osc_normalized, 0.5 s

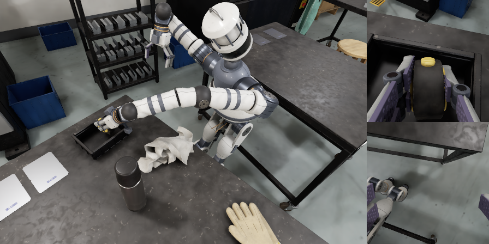R 292 -239 1075, 23 11 -97, 42 -91 0, 120. L 632 -116 940, 39 -64 -66, -85 -52 0, 32. Camera 704 620 1683, -38 -56 -74, -85 53 4

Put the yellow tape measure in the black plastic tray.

[0.000, 0.000, 0.000, 0.000, 0.000, 0.000, -1.00, 0.000, -0.013, -0.186, 0.000, 0.000, 0.000, 1.00]
